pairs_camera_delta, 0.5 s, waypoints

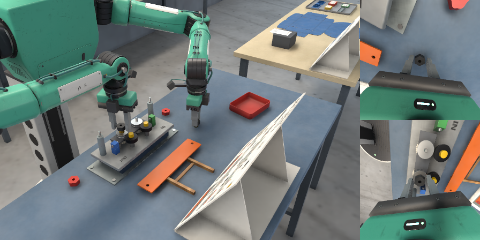R -188 19 1020, 1 82 57, 97 13 -21, 36. L 60 -1 1193, 1 82 57, 27 -55 79, 36. Base. Camera 713, -1 -82 -57

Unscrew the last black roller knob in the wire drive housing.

R: position x=+0 y=+0 z=+0 | L: position x=-1 y=-32 z=-23 | base forward=+0 left=+0 turn_left=+0.0
